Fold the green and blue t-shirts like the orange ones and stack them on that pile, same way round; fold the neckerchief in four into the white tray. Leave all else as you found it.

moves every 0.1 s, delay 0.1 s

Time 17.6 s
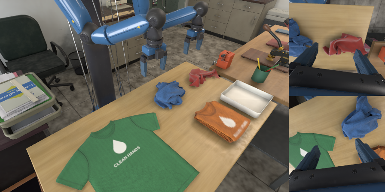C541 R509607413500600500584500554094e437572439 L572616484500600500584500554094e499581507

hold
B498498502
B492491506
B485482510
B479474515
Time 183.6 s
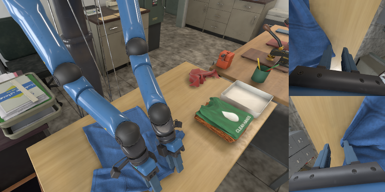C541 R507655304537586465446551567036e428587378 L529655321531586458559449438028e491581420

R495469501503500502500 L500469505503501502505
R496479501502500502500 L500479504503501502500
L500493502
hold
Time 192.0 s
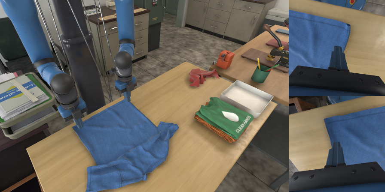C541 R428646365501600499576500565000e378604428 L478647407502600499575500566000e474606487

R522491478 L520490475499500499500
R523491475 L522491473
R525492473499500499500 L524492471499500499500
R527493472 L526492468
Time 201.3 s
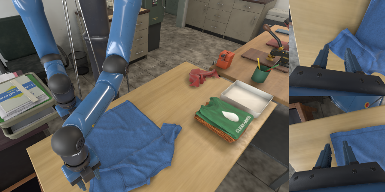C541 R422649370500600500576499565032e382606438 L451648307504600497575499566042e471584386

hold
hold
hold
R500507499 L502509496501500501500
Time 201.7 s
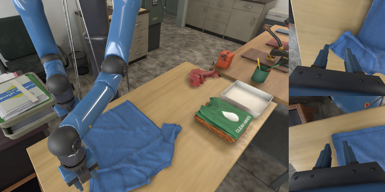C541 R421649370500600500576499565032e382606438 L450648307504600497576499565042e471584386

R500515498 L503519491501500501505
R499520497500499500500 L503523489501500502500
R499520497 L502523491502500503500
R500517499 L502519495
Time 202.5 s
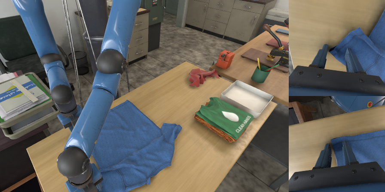C541 R421661369500600500575500566032e382606438 L452661302500600500576500566047e470573374

hold
hold
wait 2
R501503500500500501495 L500505501500500501490
R501503501500500501490 L501505502500500501490
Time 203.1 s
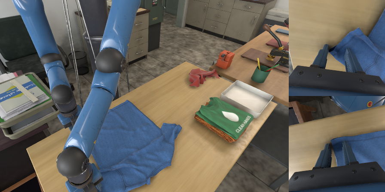C541 R421661369500600500575500566032e382606438 L452661303501600500576499566045e470572374

R502503502 L502505502500500501490
R502503502500500500484 L502505502499500501490
R501503501 L502505502499500500490
R501503501500500500493 L502505502500500500490
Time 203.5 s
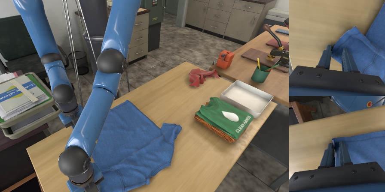C541 R422661370500600500575500566016e382606439 L453661303500600500575500566029e471574375

R502503501 L501505502500500500490
R502503501500500501497 L502505502500500501490
R502503502 L502505503
R501503502 L502505503500500500495
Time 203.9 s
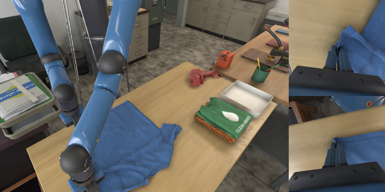C541 R423661370500600500576500566003e382606439 L454661304500600500575500566010e471576377

R502503502 L502505503500500500495
R502503502 L502505503
hold
hold
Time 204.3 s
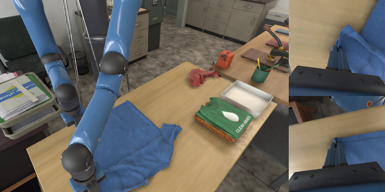C541 R423661371500600499576501565003e382606439 L454661304500600499575501566004e472578378

L502505502501500500490
hold
hold
R501499502 L505496505
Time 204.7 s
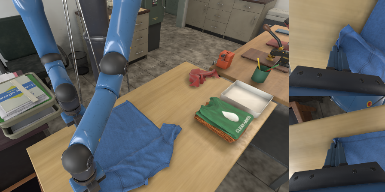C541 R423661371500600499576501565003e382606439 L454661304500600499575501566003e472577378

R503494503 L509487508
R505489504500499500495 L512477510
R506486505 L515471514
R506487507 L518471517499500501500
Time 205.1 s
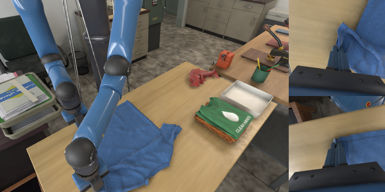C541 R425659372500600500575500566003e382606439 L457656307500600500575500566003e474584384

R507487507499501501500 L520473519499500502500
R508489507499500502500 L522478520499500502500
R508492508499500502500 L524482521498500502500
R509494508498500502500 L525488523498500503500
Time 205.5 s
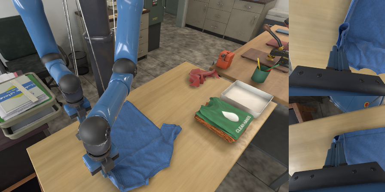C541 R428653375498600498575503566002e382606440 L467643315497600497575505566003e481594398

R510495509498500502500 L526492524498500503500
R510496510498500503500 L527495525497500503500
R510498509498500503500 L527497525497500503500
R511500509498500502500 L526501524498500503500
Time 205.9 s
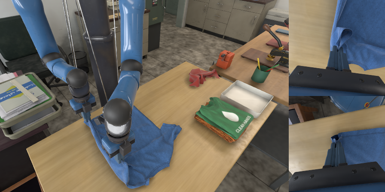C541 R432651379494600495575507566002e382606440 L478640324493599493575510565003e486599407

R511502509497500502500 L526507523498500503500
R510504509497500503500 L525512522497500504500
R509506508498500503500 L525516522496500504500
R509506508498500503500 L524518521497500503500
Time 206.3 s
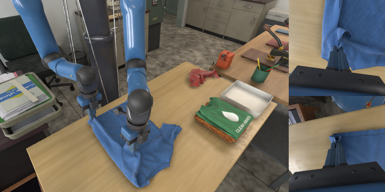C541 R437652383490599491575513565002e383606440 L489643335487599489574517565003e489603419

R508507508497500503500 L521519519497500503500
R507509507498500502500 L519521517497500503500
R506509505498500502500 L516521515497500503500
R505508504 L512518511498500502500
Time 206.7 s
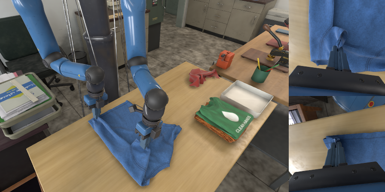C541 R440655386486598488574518565002e384606439 L499651343482597484573524564003e490605429

R503506503499500501500 L509514508499500501500
R501503502 L505507504
hold
R500500500
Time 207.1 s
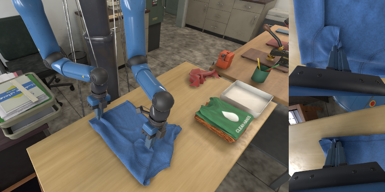C541 R442658387484598486574521564002e385606439 L503657347479596482573527563003e490605433

hold
hold
R501500501501500499515 L502500502500500500515
R503500503501500498517 L504500503500500500520
R505500505502500497500 L506500505501500499500
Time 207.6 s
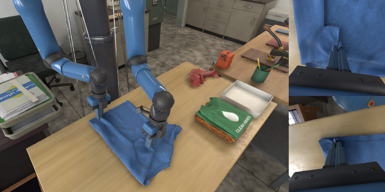C541 R442658388486598487574519564002e385606439 L504658347480596482573527563003e490605433

R507500507504500497526 L508499508502500497532
R509499507504500496500 L510498510503499496500
R510498508504500495513 L511497510504500496510
R511495511505500494500 L512493508505501494500
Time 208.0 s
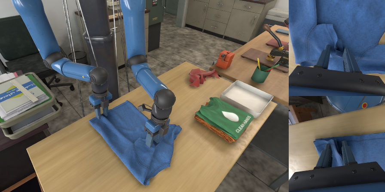C541 R446658391491599492575512565031e385606439 L507657351484598486574521564041e490605434

R513491511505501494500 L511489506505501492500
R513486509504503496500 L507486501505503491500
R512482507503505497500 L502483496504504491503
R511483504502504498500 L499484493503504492500
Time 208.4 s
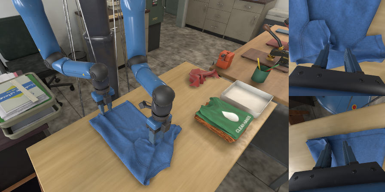C541 R451653395498600499577502563031e386606439 L511652352496600493578508563044e490605432

R508486502501503499500 L497487493502503494500
R504492502 L498493496
R501497501 L499497498501500499500
L500499500
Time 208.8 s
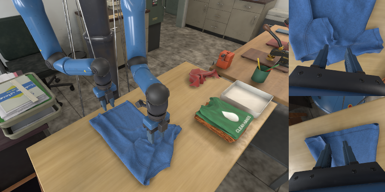C541 R454648396500600500580500560031e388605437 L511647350503600496580500560044e490605428

hold
hold
B495505502
B488512507
B480519511
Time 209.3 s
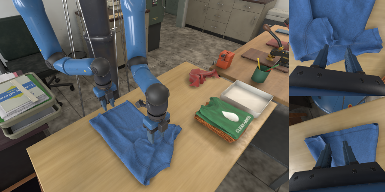C541 R455648396500600500580500560031e389605438 L511647351503600496580500560044e491605429

B475524515
B472527516
L501500502499500500500 B473526516
B477521513
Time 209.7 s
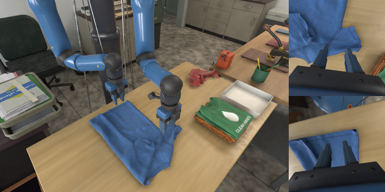C541 R468648408500600500577500564031e400605446 L526647365503600496577500564044e503605442

B484515510
B493507505
hold
hold
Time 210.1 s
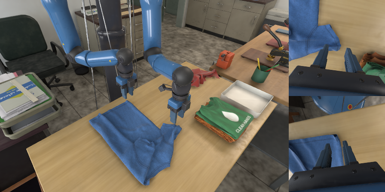C541 R477648417500600500575501566031e407605453 L537647376503600495575501566044e510605452

hold
hold
hold
R502509502 L503509501501500501500
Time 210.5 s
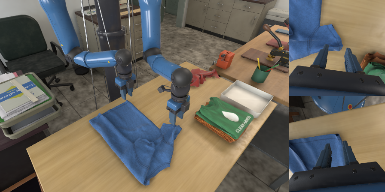C541 R476648416500600500575500566031e407605453 L536647374504600496575500566044e510605452

R502519501 L505520499502500502500
R501523500 L505525498502500502500
R502524500 L505525499502500502500
R501520501 L503520500502501501500
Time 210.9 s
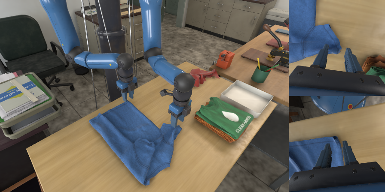C541 R477654417500600500575500566031e407605453 L538655375501600498575500566044e511604451

R500514502 L501514500
R500508501 L500508500
R500504500 L500504500
R500503500 L501504500
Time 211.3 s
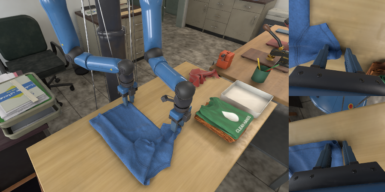C541 R477661417500600500575500566031e407605453 L538661374500600500576500565044e511604449

R500503500500500500500
hold
hold
R499503500500500500495 L500504499501499500493
R499503499501500500490 L499503499501499500485
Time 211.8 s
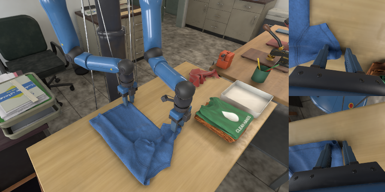C541 R477661417500600499575501566032e407605453 L538661374500600499576500565044e511604450

R498503498501500500500 L498503499
R498503498501500500493 L498504498500500500478
R498503498 L498504498
R498503499500500500493 L498503499501500500471
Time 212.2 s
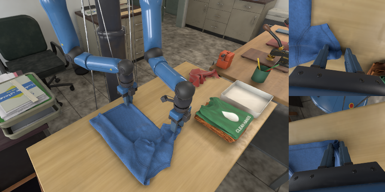C541 R477661416499600499575501566016e406605453 L538661374500600499575501566044e511604449

R497503498 L497503498
R497503498501500500497 L497503498501500500469
R497503498 L498503499
R498503499500500500500 L499504500501500499494
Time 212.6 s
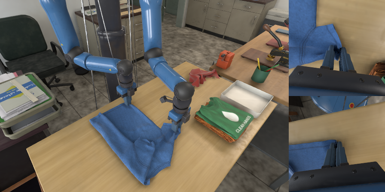C541 R476661416500600500575501566005e406605453 L537661372499600499575501566012e511604449

R498503499 L499504500
R497503498 L498504500
hold
R498503499500500500495 L499504500
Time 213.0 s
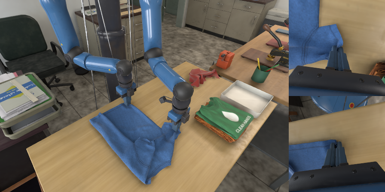C541 R476661415500600499575500566005e406605453 L536661372500600499575500566004e511604448

hold
hold
hold
hold
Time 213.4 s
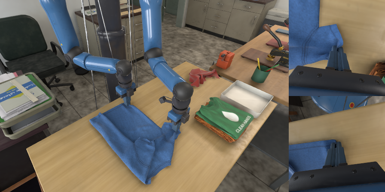C541 R475661415500600499575500566002e405605454 L536661372501600499575500566004e511604448

hold
R498498499 L497494498500500500500
R496493498 L494483495
R495489496 L490474492499500498500
R494486496 L486470489498500497500
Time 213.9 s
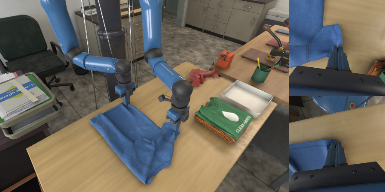C541 R474659414500600499575500566002e405606454 L535656370501600499575500566004e511604448

R493485495501500499500 L483471486498500497500
R492487493502500498500 L480474482499501496500
R491490492 L477479479500501495500
R490492491502500499500 L475485478501500495500
